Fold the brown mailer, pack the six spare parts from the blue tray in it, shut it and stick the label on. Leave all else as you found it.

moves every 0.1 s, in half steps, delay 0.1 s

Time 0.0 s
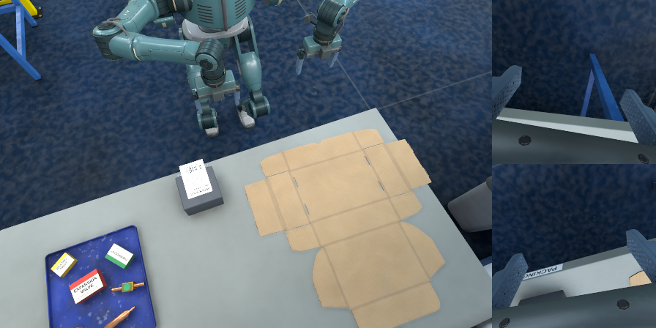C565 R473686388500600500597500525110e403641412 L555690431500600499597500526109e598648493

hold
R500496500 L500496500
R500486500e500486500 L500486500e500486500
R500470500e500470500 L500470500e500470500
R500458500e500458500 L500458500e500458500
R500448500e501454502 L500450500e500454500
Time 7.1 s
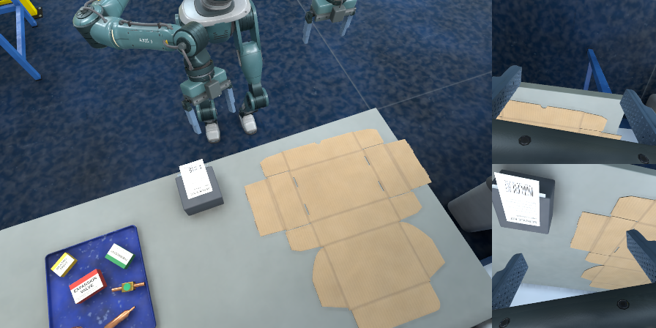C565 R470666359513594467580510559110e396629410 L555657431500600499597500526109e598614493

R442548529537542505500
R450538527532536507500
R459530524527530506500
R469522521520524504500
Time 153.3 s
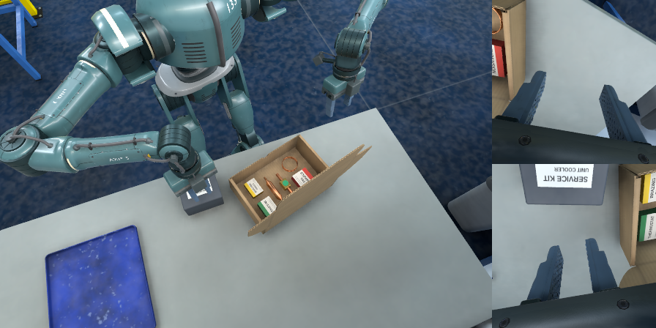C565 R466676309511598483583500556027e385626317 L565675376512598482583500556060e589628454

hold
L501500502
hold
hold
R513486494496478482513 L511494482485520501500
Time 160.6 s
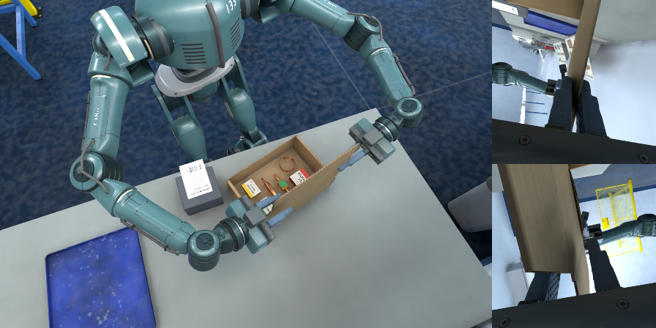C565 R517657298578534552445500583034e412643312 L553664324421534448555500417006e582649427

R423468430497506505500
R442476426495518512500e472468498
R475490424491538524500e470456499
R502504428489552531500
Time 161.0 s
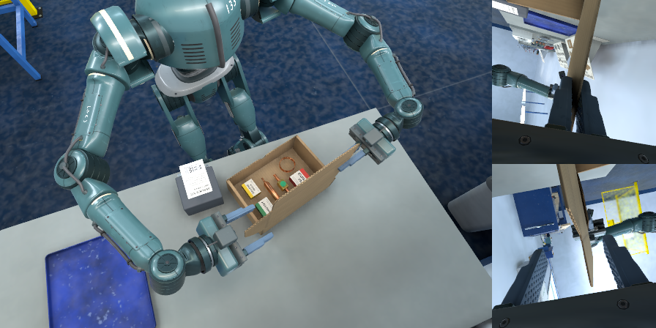C565 R502651283581540543453499588062e404636311 L553664324421534448555500417006e582649427

R510518434487554532500
R508544447491542524500
R505572469495522510500
R494572500
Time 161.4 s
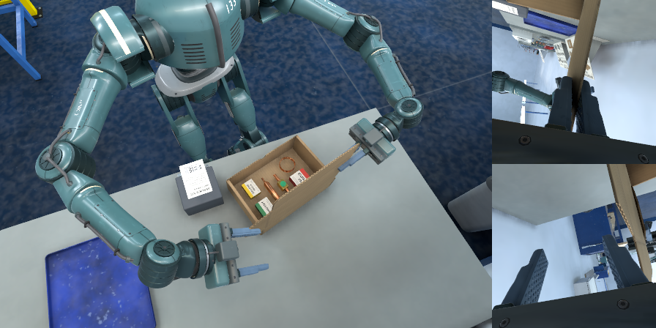C565 R503655271581557514483499599062e403632311 L553664324421534448555500417006e582649427

R478540530
R471508547501492496500e453502511
R479498553503480489500
R496500554505470484500
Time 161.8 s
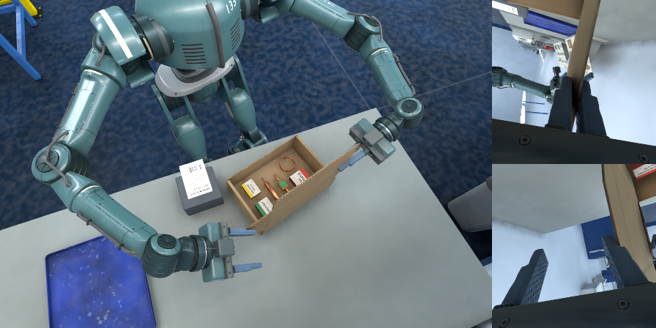C565 R500664276581556515482500598061e395636314 L553664324421534448555500416006e582649427

R508502556506466481500
R521502558506464481500
R534500558508464480500
R541500554509466482500
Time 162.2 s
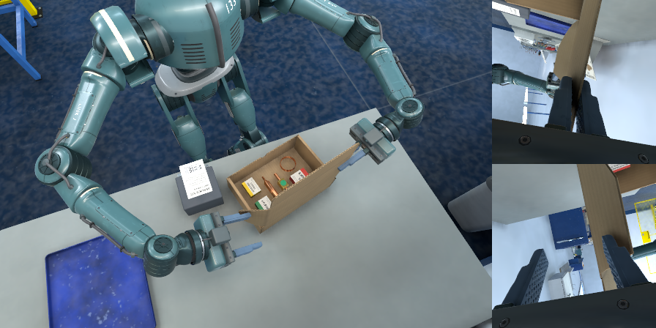C565 R501665287582544536459500591062e399643313 L553664324421534449554500416007e582649427

R541500548508472485500
R538500538505482490487e541510495
R533500531503492495500
R531498524501498497476
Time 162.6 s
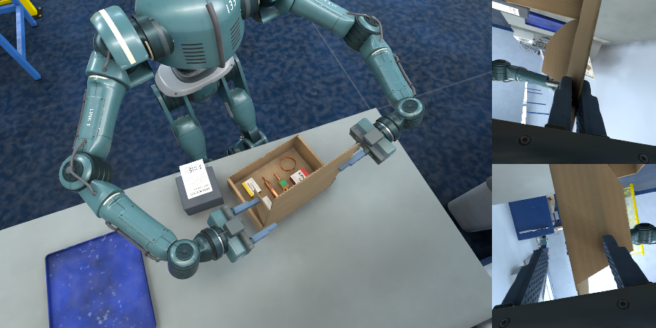C565 R509665296578535552444500583054e407645313 L553664324421534449555500416006e582649427

R529500518
R527500512500500500480
R521500508
R520500504500500500473
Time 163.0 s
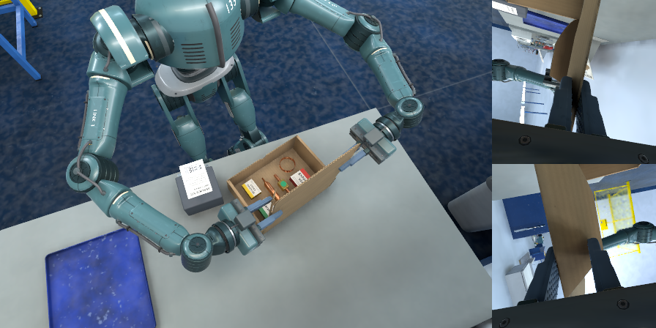C565 R514665299578534553444500583023e410646313 L553664324421534448555500416006e582649427

R519500500
R515500499
hold
hold
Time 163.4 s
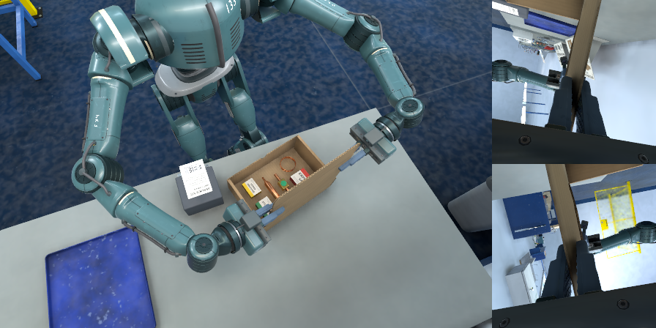C565 R516665298578534553444500583008e412646312 L554664324421534448555500416006e582649427

hold
R494502521487502492500 L483502514486498490500
R483504537471502482500 L472504530472498480500
R477508545465502476500e428512513 L467508540465498476500
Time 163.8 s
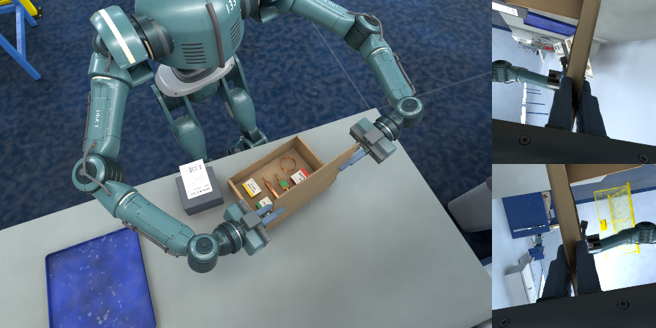C565 R515665300579534551444508582008e406648313 L552664326423534446555492417006e583651433

R479512545465500476500 L468512538465500476500e509512566
R480516542465500476500 L467516536465500476500
R480520542465502476500 L467520536465500476500
R480524542465502476500 L469524535465500476500
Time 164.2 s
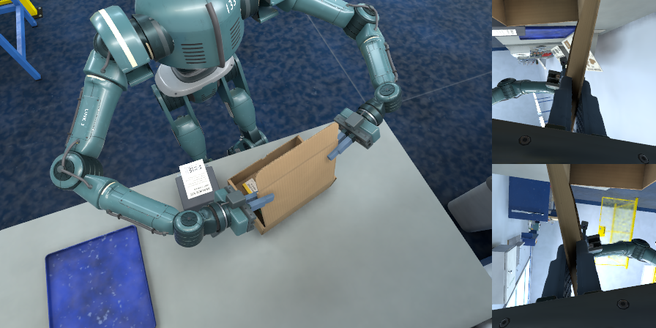C565 R510667308584533543447534577008e396649316 L547666334428532438552466422007e585652443

R481526540467500475500 L469528533465500478500
R483530537467500475500 L470530531465500478500
R484534535467500475500 L472534530465500478500
R486536534467500475500e467528529 L473538528465502478500e486526542
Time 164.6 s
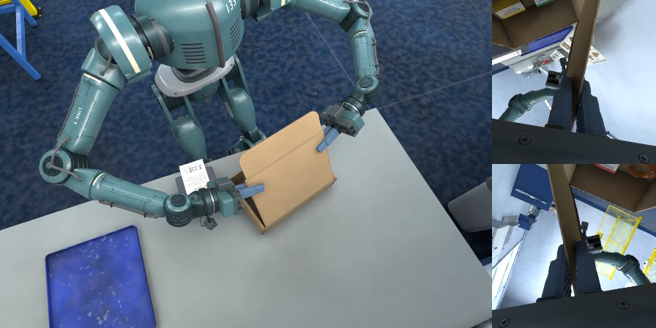C565 R504673316590527535456564563008e384656323 L542672342435527429542435436007e582658458

R486536530469502476500 L476536524468502479500
R494524519482502485500 L483524514479500488500
R501510508494500494500 L489510504492500496500
hold
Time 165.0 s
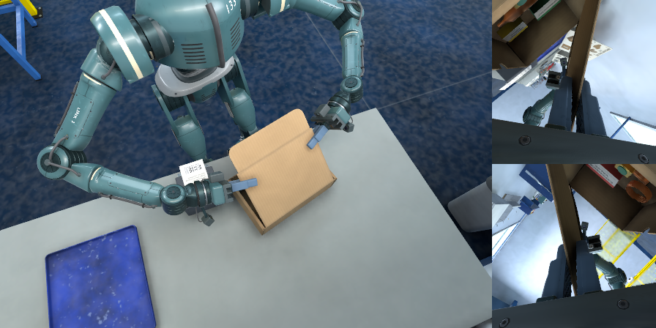C565 R501678320593522530466580550008e379659327 L539678346438521425533420450006e580662463

hold
R494510502502500499540
R488520502502500499540
R487520500502500499540
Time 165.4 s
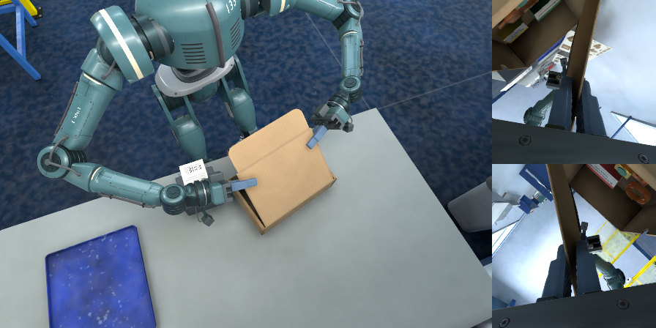C565 R501679321593522530465580549013e379660328 L539678347438521425533420450006e580662463

R490512495502500499531
R473504481
R450502468e471498520
R436500458e465504528
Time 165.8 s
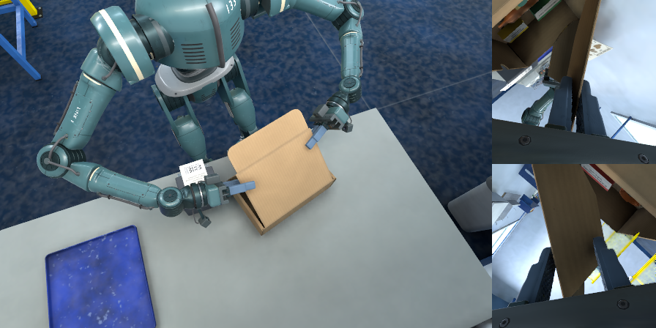C565 R496681318593521530466580550050e375660331 L538678346438522425533420450006e580662463

R441496454e473508526
R472462446e499504503
R508428441499502503530e522490476
R534418464499510515500e521460462
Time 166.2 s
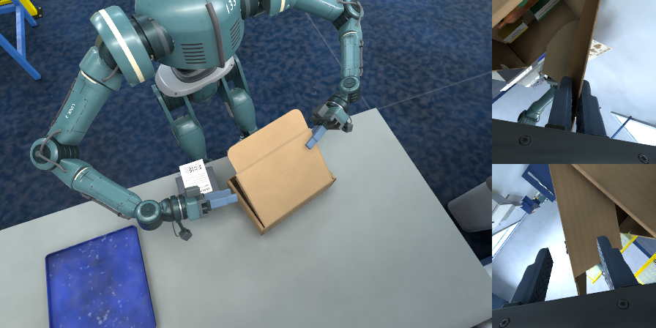C565 R487676308593521530466580550051e374660331 L538678346438522425533420450006e580662463

R542430495497518530500
R537450517495526542500 L500502500
R530468528495528544500
R528476535496530546500
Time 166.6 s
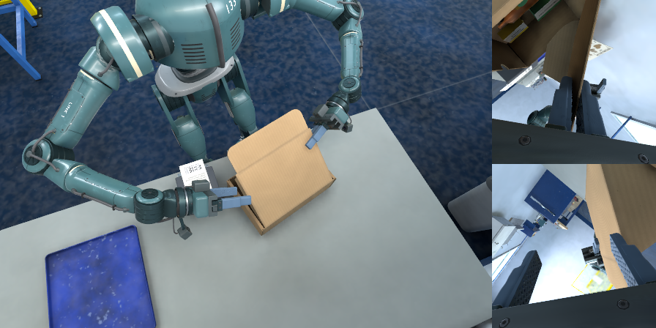C565 R495663307589543516455572553080e377647324 L538678346438522425533420450006e580662463

R532478540495530548500
R536476541493534551500
R539476544494538554500
R541474550494540559500
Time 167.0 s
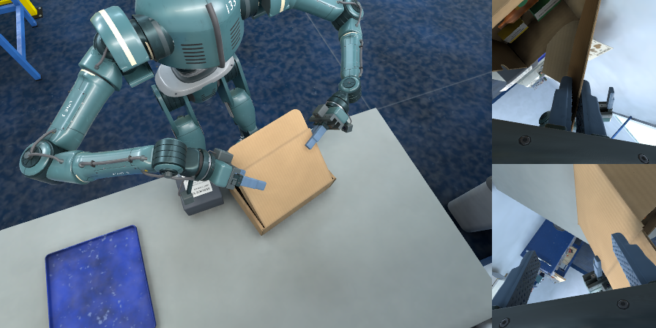C565 R502658316570571496446557562080e395638314 L538678346438521425533420450006e580662463

R541474550492540561500
R541476548492540561500
R547482554493532551500
R555490560495522537500e639430535
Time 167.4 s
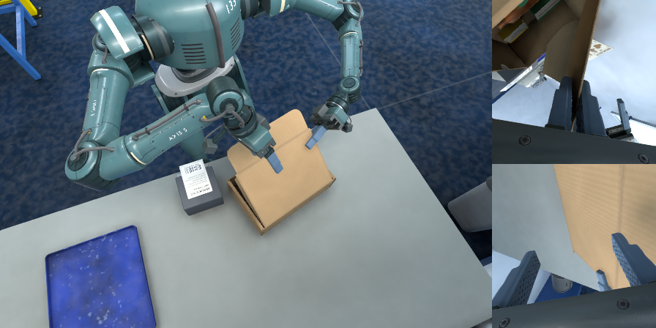C565 R510654325536591479445539574080e424627310 L538678346438521425533420450006e580662463

R557500553498512520500e600448535
R553506542e568476528
R535510524e537498516
Re513498506
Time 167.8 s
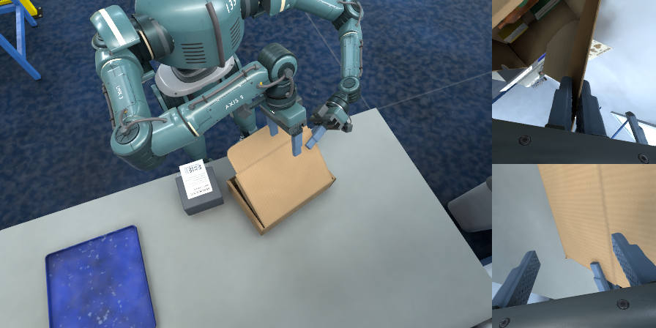C565 R522653337517595474447531579080e449617318 L538678346438521425533420450006e580662463

hold
hold
R487528517
R473554532
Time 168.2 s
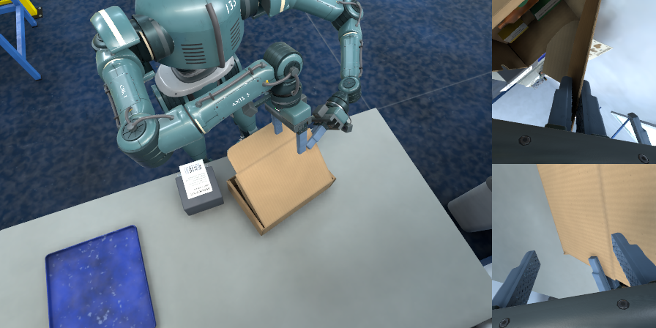C565 R523654337517595474447531579080e448618317 L538678346438521425533420450006e580662463

R472560530
R483548520
R492546509
R496550501
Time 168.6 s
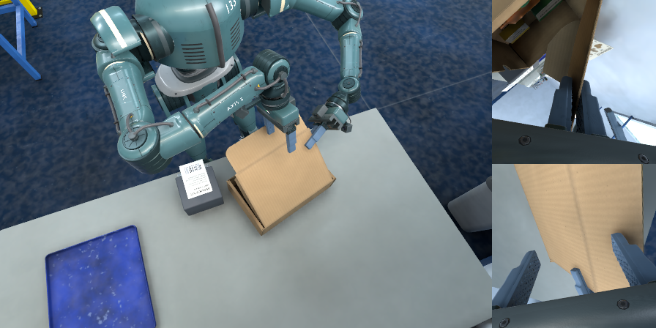C565 R518664343518595474447531579080e447623316 L538679347437522425532420450007e580662463

R502550493
R506550486
R512544479
R515538474
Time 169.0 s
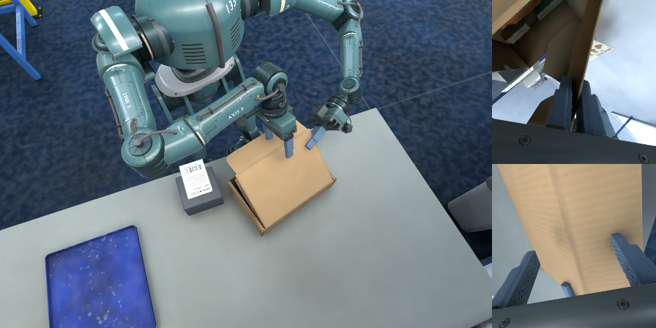C565 R519672342517595475447530579081e446627316 L538679346437522425532420450007e580662463

R518532471
R518526471
R512516479
R505510490496500499500 L499500503498500501500
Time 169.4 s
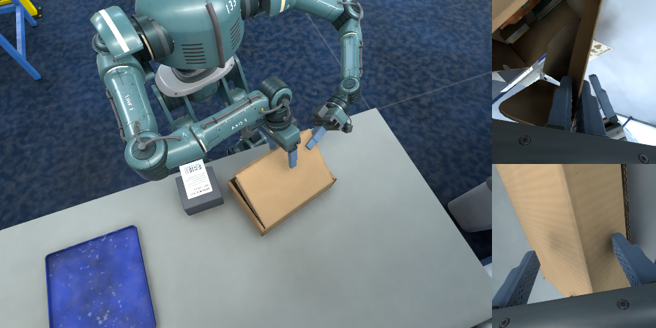C565 R522678338517595475447530579081e447630316 L538678346438522425533420450006e580662462

R498516501487500494500 L494510508490500495500
R494526506479500488500 L490520514482502489500
R492532509475500483500 L488528516479502486500
R494534506475500483500 L488530516479502486500
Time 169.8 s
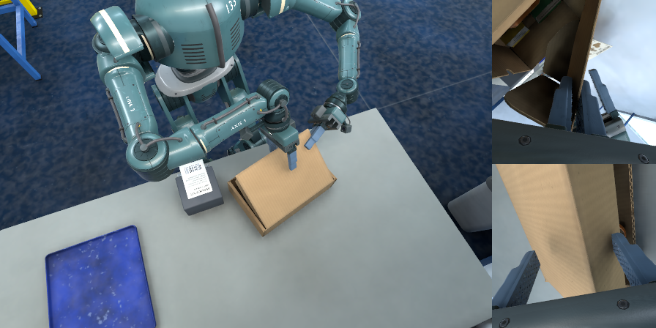C565 R521682338522592467449540576081e446632316 L537681347439518423528414457006e577666466

R494534506475500483500 L488530514479502486500
R492532509476500485479 L490530514479502488500e462546519
R482524523 L492520509487502494500e470536512
R476516535 L496510506495502497500
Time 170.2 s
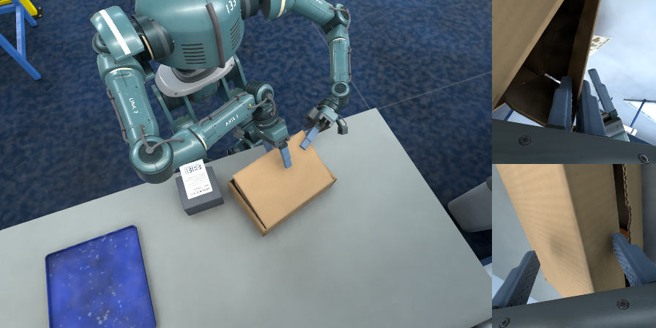C565 R519689341532583454454556569075e447636317 L536687350441512420519406471006e571674469

R481506525
R493502511
hold
hold
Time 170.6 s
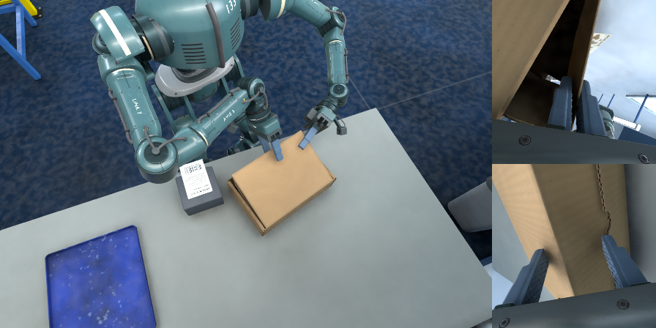C565 R516690345532582453454557568060e448637317 L536687350440512421518406472006e571675469

hold
hold
L500504500501500502540
L502506499501500502540
L502504499500500500537e493510498
